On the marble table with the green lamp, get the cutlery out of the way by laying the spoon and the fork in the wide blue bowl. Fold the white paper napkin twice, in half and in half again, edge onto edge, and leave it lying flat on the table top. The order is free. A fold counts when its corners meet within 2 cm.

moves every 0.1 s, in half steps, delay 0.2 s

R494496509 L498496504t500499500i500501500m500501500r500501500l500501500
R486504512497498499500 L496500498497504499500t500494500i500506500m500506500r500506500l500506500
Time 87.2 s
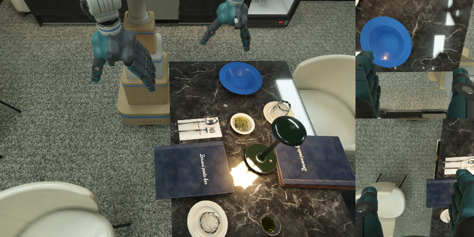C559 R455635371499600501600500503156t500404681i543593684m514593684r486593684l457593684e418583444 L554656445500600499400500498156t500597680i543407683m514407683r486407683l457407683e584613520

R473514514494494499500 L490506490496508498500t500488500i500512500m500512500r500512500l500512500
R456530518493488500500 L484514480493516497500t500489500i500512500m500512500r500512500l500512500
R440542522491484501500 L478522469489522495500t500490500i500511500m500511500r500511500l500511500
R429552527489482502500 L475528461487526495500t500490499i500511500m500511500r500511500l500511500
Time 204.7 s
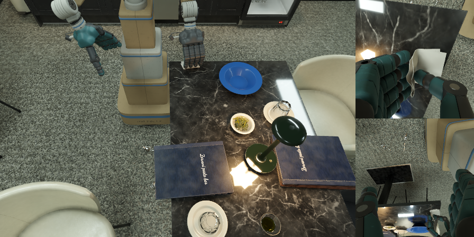C559 R413688451537593496512499599156t500404681i543593684m514593684r486593684l457593684e391630535 L523713469511589456479546586003t500511675i543481682m514481682r486481682l457481682e501622573

Lt500509505i500497502m500497502r500497502l500497502
Lt500501502i500500501m500500501r500500501l500500501
Lt500507503i500500501m500500501r500500501l500500501
hold
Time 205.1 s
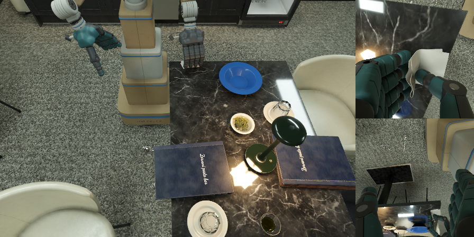C559 R413688451537593496512499599156t500404681i543593684m514593684r486593684l457593684e391630535 L523713469511589456479546586007t500515678i543482683m514482683r486482683l457482683e501622573

hold
hold
hold
hold
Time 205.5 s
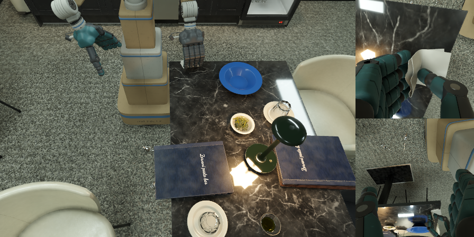C559 R413688451537593496512499599156t500404681i543593684m514593684r486593684l457593684e391630535 L523713469511589456479546586012t500520680i543482684m514482684r486482684l457482684e501622573

L502500499503500501500
L503502493508500502500t500502500i500499500m500499500r500499500l500499500
L503500483511500502500
L506500474509500503500t500504500i500498500m500498500r500498500l500498500
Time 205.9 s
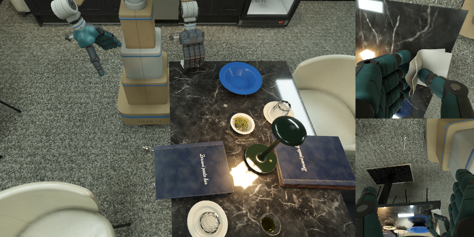C559 R413688451537593496512499599156t500404681i543593684m514593684r486593684l457593684e391630535 L523713468510590457479544587012t500520680i543482684m514482684r486482684l457482684e502622573

L510500472509500503500t500506500i500497500m500497500r500497500l500497500
L508498473509500503500i500498500m500498500r500498500l500498500
L507498471508500502500t500508501i500497500m500497500r500497500l500497500
L507500471508500502500t500507501
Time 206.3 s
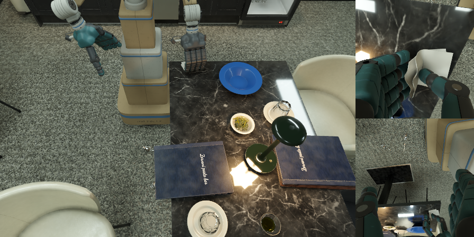C559 R413689451537593496512499599156t500404681i543593684m514593684r486593684l457593684e391630535 L525713463508593464478537590017t500523680i543479684m514479684r486479684l457479684e507625566

L507500471509500503500t500511501i500494500m500494500r500494500l500494500
L508500473508500502500t500511501
L506500484506500501500
Lt500507501
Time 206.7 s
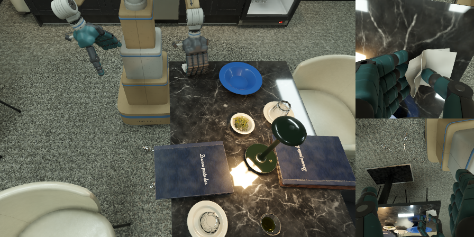C559 R413688451537593496512499599156t500404681i543593684m514593684r486593684l457593684e391630535 L526713456507595471477530593028t500529680i543475684m514475684r486475684l457475684e512627556

hold
hold
Lt500503501
Lt500502501
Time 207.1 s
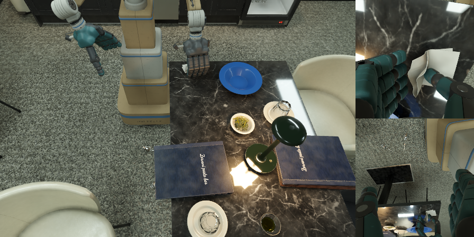C559 R413689451537593496512499599156t500404681i543593684m514593684r486593684l457593684e391630536 L527713455506596473477528593035t500534680i543473684m514473684r486473684l457473684e514628553

L498502504503500501500
L499496506514500503500t500501501
L498490508518500505500t500503501i500498500m500498500r500498500l500498500
L497492509512500504500
L495496513507500503500t500502500i500496500m500496500r500496500l500496500
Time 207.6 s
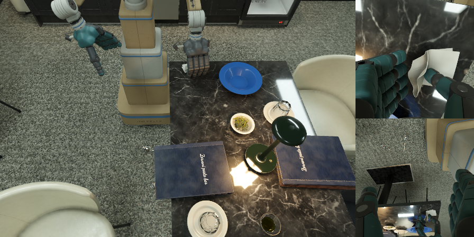C559 R413689451537593496512499599156t500404681i543593684m514593684r486593684l457593684e391630535 L526713455505597477477523595035t500534681i543473684m514473684r486473684l457473684e515628551

L494496516506500501500t500501500
L496496515504500499500t500501500i500496500m500496500r500496500l500496500
L495498513504500499500t500502500i500496500m500496500r500496500l500496500
L495498513504500502500
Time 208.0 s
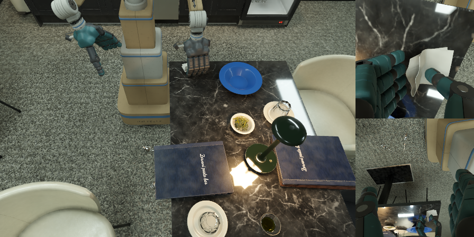C559 R413688451537593496512499599156t500404681i543593684m514593684r486593684l457593684e391630536 L526712458503599484477516596040t500536681i543469684m514469684r486469684l457469684e516628549

L495498513504500502500t500505499i500495499m500495499r500495499l500495499
L497498514t500503499i500498499m500498499r500498499l500498499
L497500509497500499500t500506500i500495500m500495500r500495500l500495500
L497502507492500498500t500505500
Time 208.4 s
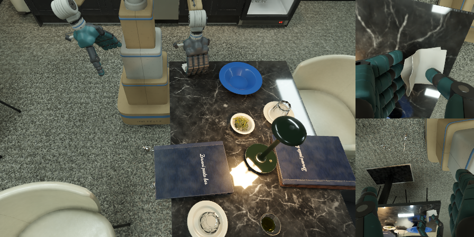C559 R413688451537593496512499599156t500404681i543593684m514593684r486593684l457593684e391630536 L525712460503599487477513596046t500537681i543465684m514465684r486465684l457465684e515628550

L496504505488500496500
L497502507488500496500t500503500i500498500m500498500r500498500l500498500
L495498511485500496500
L496498512482500495500t500499500i500501500m500501500r500501500l500501500
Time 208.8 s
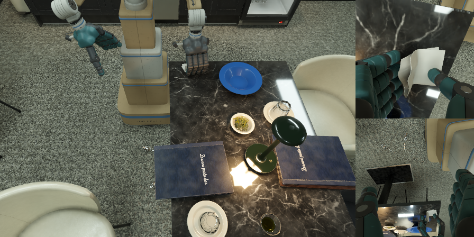C559 R413688451537593496512499599156t500404681i543593684m514593684r486593684l457593684e391630536 L525713462504598483477518596055t500542681i543461684m514461684r486461684l457461684e513628553

L496500512484500494500t500500501i500502500m500502500r500502500l500502500
L496500512485500496500t500498500i500504500m500504500r500504500l500504500
L498500511486500497500t500495499
L498502511488500496500t500488498i500505499m500505499r500505499l500505499
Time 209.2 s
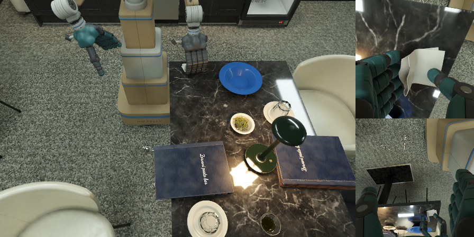C559 R413688451537593496512499599156t500404681i543593684m514593684r486593684l457593684e391630535 L524713463507596472478529593054t500540680i543461684m514461684r486461684l457461684e509626561

L497502509488500496500t500482495i500508498m500508498r500508498l500508498
L497500509489500498500t500481495i500509498m500509498r500509498l500509498
L497498509491500497500i500508499m500508499r500508499l500508499
L497498509491500497500t500490497i500507499m500507499r500507499l500507499
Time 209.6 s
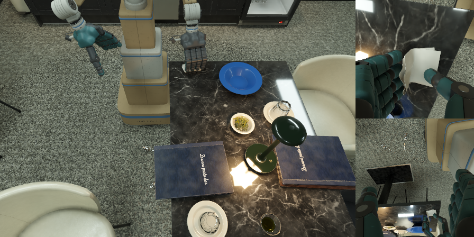C559 R413689451537593496512499599156t500404681i543593684m514593684r486593684l457593684e391630535 L524713465509593464478537590038t500531678i543466683m514466683r486466683l457466683e506624567

L497498509492500498500t500494500i500506500m500506500r500506500l500506500
L498498508492500498500t500510506i500499502m500499502r500499502l500499502
L498498508493500497500t500509505i500496502m500496502r500496502l500496502
L497500509494500499500t500503503i500499501m500499501r500499501l500499501
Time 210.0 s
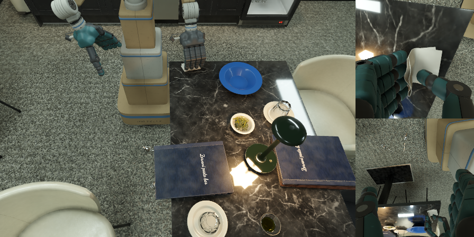C559 R413688451537593496512499599156t500404681i543593684m514593684r486593684l457593684e391630535 L524713467510590458479543588015t500517675i543475682m514475682r486475682l457475682e503623571

L496500508494500499500t500504502i500503500m500503500r500503500l500503500
L497500507494500499500t500499500i500502500m500502500r500502500l500502500
L497500507t500491497i500504499m500504499r500504499l500504499
L497502507t500484494i500507498m500507498r500507498l500507498
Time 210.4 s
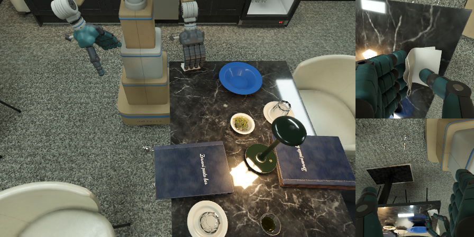C559 R413688451537593496512499599156t500404681i543593684m514593684r486593684l457593684e391630535 L523713468511588454480548586023t500523679i543474683m514474683r486474683l457474683e502622573

L498500504499500498500t500485494
Lt500490497i500505499m500505499r500505499l500505499
Lt500496500
Lt500512506i500499502m500499502r500499502l500499502
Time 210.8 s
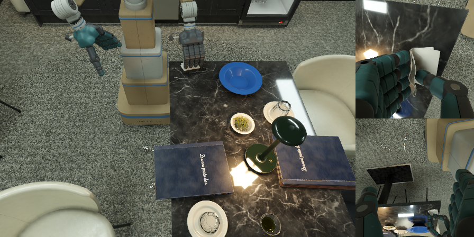C559 R413689451537593496512499599156t500404681i543593684m514593684r486593684l457593684e391630535 L523714469511587452480549585006t500512675i543481682m514481682r486481682l457481682e501621574

Lt500509505i500497502m500497502r500497502l500497502
Lt500501502i500500501m500500501r500500501l500500501
Lt500493498i500503499m500503499r500503499l500503499
Lt500506502i500501501m500501501r500501501l500501501
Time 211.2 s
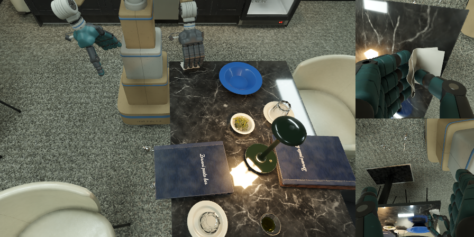C559 R413688451537593496512499599156t500404681i543593684m514593684r486593684l457593684e391630535 L523714469512587452480549585008t500515678i543481683m514481683r486481683l457481683e500621574

hold
Li500500501m500500501r500500501l500500501
hold
hold
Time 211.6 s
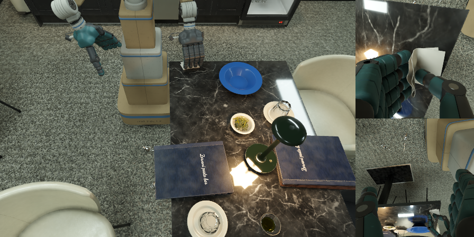C559 R413688451537593496512499599156t500404681i543593684m514593684r486593684l457593684e391630535 L523714469512587452480549585008t500516679i543482684m514482684r486482684l457482684e500621574

L499498503t500503501
Lt500503501
L500498500504500502500t500504501
L499498496512504504500t500505501i500499500m500499500r500499500l500499500
L500496493518506505500t500507501i500497500m500497500r500497500l500497500
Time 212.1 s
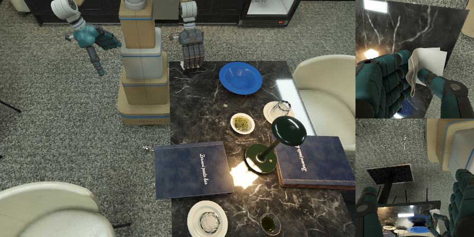C559 R413689451537593496512499599156t500404681i543593684m514593684r486593684l457593684e391630535 L523714469511587453480549585011t500519680i543482684m514482684r486482684l457482684e500621574

L500496493521504505500t500505501i500499500m500499500r500499500l500499500
L500494493523502506500t500509501i500496500m500496500r500496500l500496500
L499492496529500507500t500506501i500499500m500499500r500499500l500499500
L501490497529500507500t500509501i500496500m500496500r500496500l500496500
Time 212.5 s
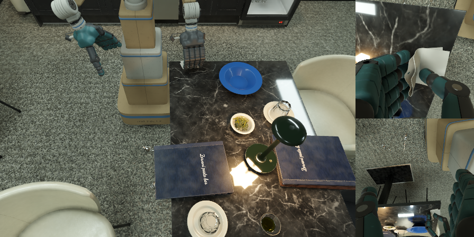C559 R413689451537593496512499599156t500404681i543593684m514593684r486593684l457593684e391630535 L523713467507593464481536591017t500523680i543480684m514480684r486480684l457480684e505623569

L502490499525500505500t500501500i500499500m500499500r500499500l500499500
L499494503517500503500t500501500i500496500m500496500r500496500l500496500
L499496506t500498500i500498500m500498500r500498500l500498500
L497498507503500501500t500502500i500494500m500494500r500494500l500494500
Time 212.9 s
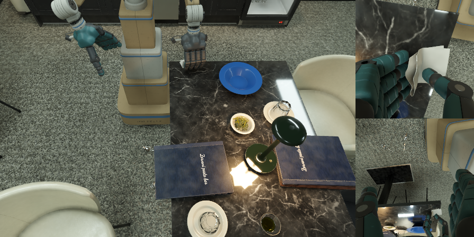C559 R413689451537593496512499599156t500404681i543593684m514593684r486593684l457593684e391630535 L523712467503598483480517596026t500529681i543477684m514477684r486477684l457477684e511627559

L496496508503500501500t500499500i500499500m500499500r500499500l500499500
L497496507t500505500i500495500m500495500r500495500l500495500
L497498507503500501500t500500499i500501500m500501500r500501500l500501500
L497498507t500505500i500495500m500495500r500495500l500495500
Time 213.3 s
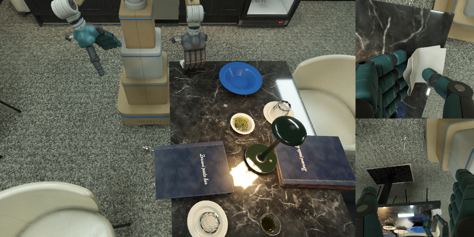C559 R413688451537593496512499599156t500404681i543593684m514593684r486593684l457593684e391630536 L523712468503599486480514597030t500529681i543473684m514473684r486473684l457473684e511627558

L499496506t500500499i500500499m500500499r500500499l500500499
L498496508503500501500t500505500i500495500m500495500r500495500l500495500
L498498508t500501500i500500499m500500499r500500499l500500499
L497498507t500506500i500495500m500495500r500495500l500495500
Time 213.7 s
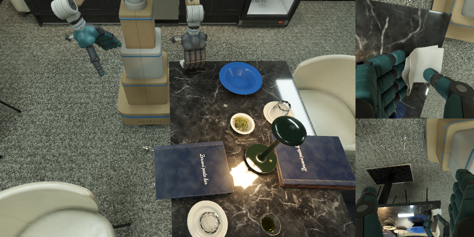C559 R413689451537593496512499599156t500404681i543593684m514593684r486593684l457593684e391630535 L523712469503599487480513597035t500532681i543471684m514471684r486471684l457471684e511627558

L497498507503500501500t500501500i500499500m500499500r500499500l500499500
L497496507t500506500i500494500m500494500r500494500l500494500
L497496507503500501500t500501500i500499500m500499500r500499500l500499500
L498498508t500506500i500494500m500494500r500494500l500494500
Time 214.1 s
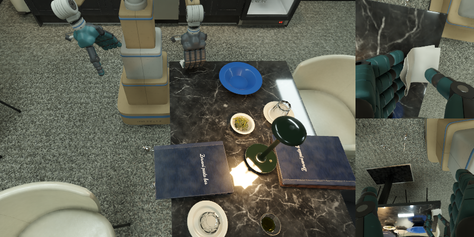C559 R413688451537593496512499599156t500404681i543593684m514593684r486593684l457593684e391630535 L522712471502599489480511597041t500535681i543468683m514468683r486468683l457468683e511627558

L497498507t500501500i500499500m500499500r500499500l500499500
L497500509497500499500t500507500i500495500m500495500r500495500l500495500
L497502509492500498500t500502500i500499500m500499500r500499500l500499500
L497506509483500497500t500507500i500495500m500495500r500495500l500495500
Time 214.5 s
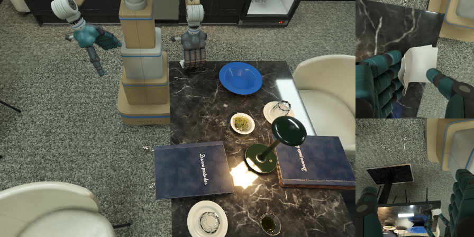C559 R413688451537593496512499599156t500404681i543593684m514593684r486593684l457593684e391630535 L522712472502599490480510597049t500538681i543463683m514463683r486463683l457463683e511627558

L496508512477500494500t500501500i500499500m500499500r500499500l500499500
L496504512478500493500t500506500i500494500m500494500r500494500l500494500
L497498509485500496500t500501500i500499500m500499500r500499500l500499500
L497496507489500498500t500507500i500494500m500494500r500494500l500494500
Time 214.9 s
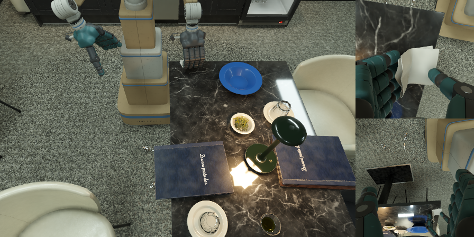C559 R413688451537593496512499599156t500404681i543593684m514593684r486593684l457593684e391630536 L522714474504597478480523595056t500542681i543460683m514460683r486460683l457460683e507625566

L497498507492500498500t500502500i500499500m500499500r500499500l500499500
L497496507492500498500t500504500i500497500m500497500r500497500l500497500
L497496509492500498500t500500499i500501500m500501500r500501500l500501500
L498496511492500498500
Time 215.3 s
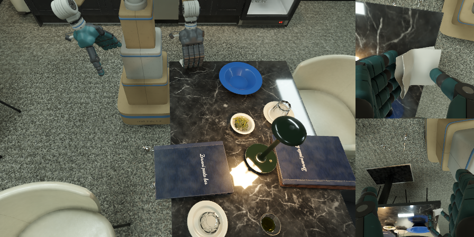C559 R413689451537593496512499599156t500404681i543593684m514593684r486593684l457593684e391630535 L521714475506595470481530593064t500546681i543456683m514456683r486456683l457456683e504623571

L498496511492500498500t500498500
L497498509492500498500t500493499i500502500m500502500r500502500l500502500
L496498508493500497500t500487498i500505499m500505499r500505499l500505499
L497498507494500499500t500480496i500509499m500509499r500509499l500509499
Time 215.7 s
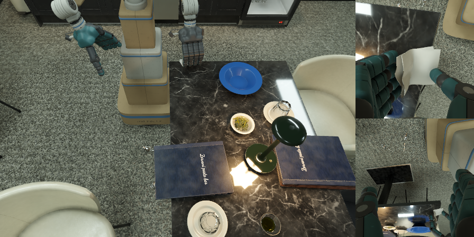C559 R413688451537593496512499599156t500404681i543593684m514593684r486593684l457593684e391630535 L521714477507593464481536591063t500546680i543457683m514457683r486457683l457457683e502621575

L497498507494500499500t500481496i500509499m500509499r500509499l500509499
Li500508499m500508499r500508499l500508499
Lt500494500i500506500m500506500r500506500l500506500
Lt500500501
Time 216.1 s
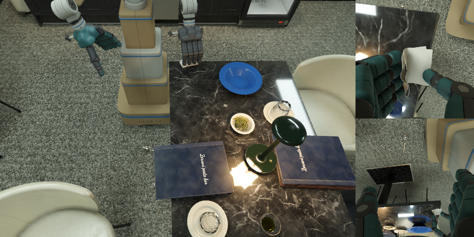C559 R413689451537593496512499599156t500404681i543593684m514593684r486593684l457593684e391630535 L521714478508592461481540590037t500528677i543465682m514465682r486465682l457465682e500619578

Lt500503502
Lt500506503i500499501m500499501r500499501l500499501
Lt500510503i500496501m500496501r500496501l500496501
Lt500511502i500495501m500495501r500495501l500495501
hold
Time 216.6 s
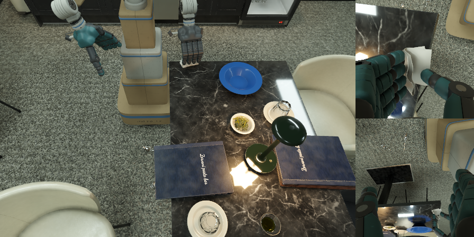C559 R413689451537593496512499599156t500404681i543593684m514593684r486593684l457593684e391630535 L521714478508592461481540590031t500527678i543470683m514470683r486470683l457470683e499619578

hold
hold
hold
hold
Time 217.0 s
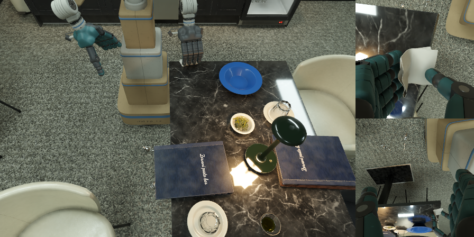C559 R413688451537593496512499599156t500404681i543593684m514593684r486593684l457593684e391630535 L521714478508592461481540590045t500536680i543465684m514465684r486465684l457465684e499619578

hold
L500494500506502501500
L499490498511502502500
L500488493517504503500
L500488490521506505500
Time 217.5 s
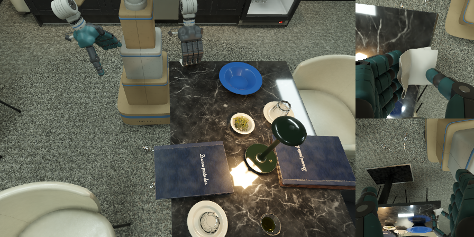C559 R413688451537593496512499599156t500404681i543593684m514593684r486593684l457593684e391630535 L521714478507592462482538591046t500537680i543465684m514465684r486465684l457465684e500619577

L503488476519504504500
L507492461514500503500
L508498455509500503500
L506502457506500501500
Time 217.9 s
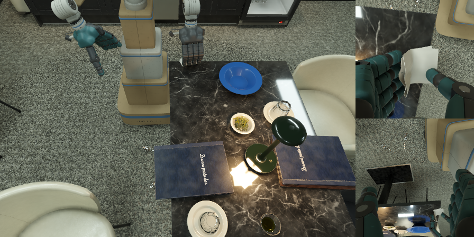C559 R413689451537593496512499599156t500404681i543593684m514593684r486593684l457593684e391630535 L521712475504597475484526595046t500537680i543465684m514465684r486465684l457465684e505623570

L508502458
L506500459
L506498459500500500500
L507496461
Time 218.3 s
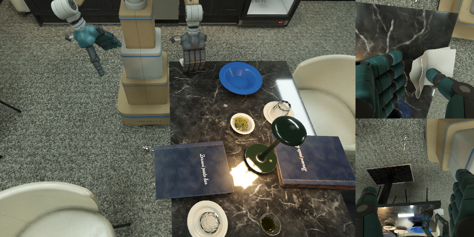C559 R413689451537593496512499599156t500404681i543593684m514593684r486593684l457593684e391630535 L523713465503598479483521596046t500537680i543465684m514465684r486465684l457465684e510627559

L506494467
L503492476
L499482498497500499500
L494472523
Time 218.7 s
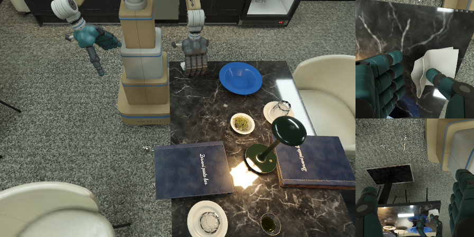C559 R413689451537593496512499599156t500404681i543593684m514593684r486593684l457593684e391630536 L524713457503598480483520596046t500537680i543465684m514465684r486465684l457465684e514628551

L494470533497500499500
L494472526
L495482513
hold
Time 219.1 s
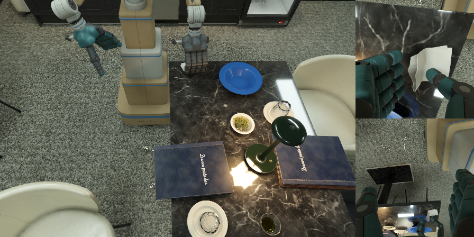C559 R413688451537593496512499599156t500404681i543593684m514593684r486593684l457593684e391630536 L524708459504598478483522596046t500537680i543465684m514465684r486465684l457465684e513627555

hold
hold
L497500514502496499500
L493502525503494501500
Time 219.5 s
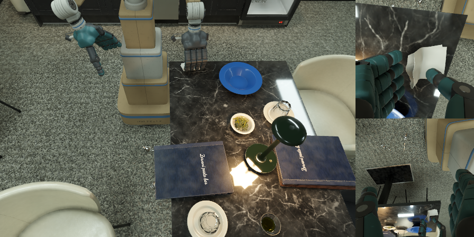C559 R413689451537593496512499599156t500404681i543593684m514593684r486593684l457593684e391630535 L523706461503598478484522596046t500537680i543465684m514465684r486465684l457465684e512627557

L490500528504496502500
L493498529506498501500
L493500529506500501500
L492502527506500501500
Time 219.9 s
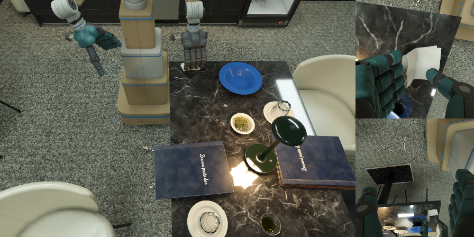C559 R413688451537593496512499599156t500404681i543593684m514593684r486593684l457593684e391630536 L522707465504598480481520596046t500537680i543465684m514465684r486465684l457465684e510627559

L493506525508500502500
L495508521511500502500
L496510515511500502500
L496512512512500504500
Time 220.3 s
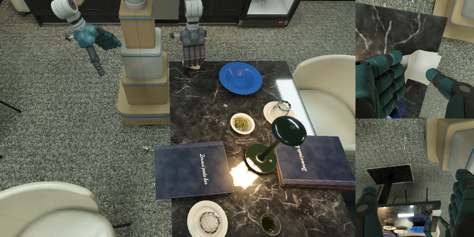C559 R413688451537593496512499599156t500404681i543593684m514593684r486593684l457593684e391630535 L521708470503599485480515597046t500537680i543465684m514465684r486465684l457465684e509626561

L497512509512500504500
L499508506511500502500
L501504504
hold
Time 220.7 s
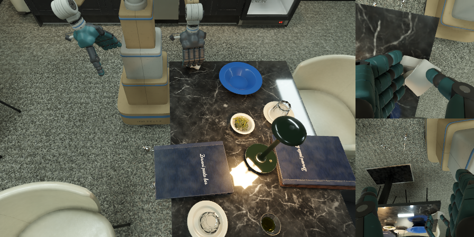C559 R413689451537593496512499599156t500404681i543593684m514593684r486593684l457593684e391630535 L520711473501600494480506598046t500537680i543465684m514465684r486465684l457465684e510627558

hold
L498496501
L497496499
L499496488492504498500
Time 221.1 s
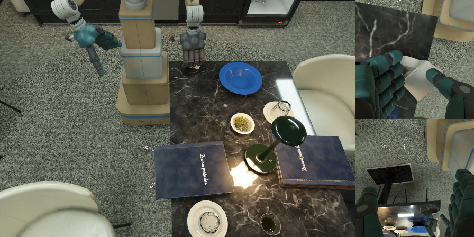C559 R413688451537593496512499599156t500404681i543593684m514593684r486593684l457593684e391630536 L521712473500600497480503598046t500537680i543465684m514465684r486465684l457465684e511627556

L502496479483506497500t500501500
L503498476482504495500
L503500473483502497500t500502500i500498500m500498500r500498500l500498500
L503500473486500497500
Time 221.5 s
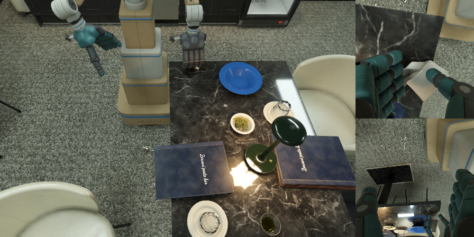C559 R413689451537593496512499599156t500404681i543593684m514593684r486593684l457593684e391630535 L521712470502599489483511598047t500538680i543465684m514465684r486465684l457465684e510627557

L503498473488500496500t500502500
L505496472489500498500
L505496472492500498500t500502501i500499500m500499500r500499500l500499500
L505496472494500499500
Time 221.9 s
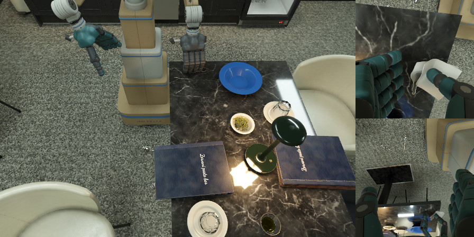C559 R413688451537593496512499599156t500404681i543593684m514593684r486593684l457593684e391630535 L522712464504598479484521596050t500539680i543463684m514463684r486463684l457463684e510627557

L505496472492500498500t500502500i500499500m500499500r500499500l500499500
L503494473492500498500i500499500m500499500r500499500l500499500
L503494476494500499500
L501496484496500498500
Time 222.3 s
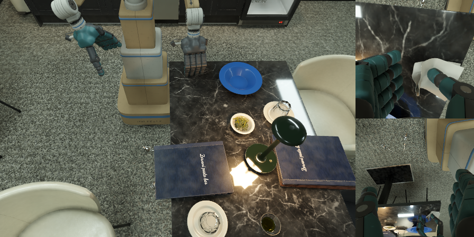C559 R413689451537593496512499599156t500404681i543593684m514593684r486593684l457593684e391630535 L523712457504597474484526595052t500541680i543462684m514462684r486462684l457462684e511628555

hold
hold
L499496503
hold
